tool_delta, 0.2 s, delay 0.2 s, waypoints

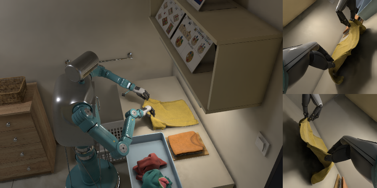R 40 1275 1436, 49 85 20, 56 -48 67, 0, tips 15 39 126, 18 53 126, 4 48 126. L 3 1278 1641, 53 85 -2, -76 48 43, 0, tips 13 -38 125, 19 -51 126, 4 -50 125. Base. Camera 1378, -2 60 80, 100 3 0

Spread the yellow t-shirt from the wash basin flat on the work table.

R529481508501501499500t502523491i501484494m501493496 L530518508499500501500t503477491i501516493m501507496 B500500500
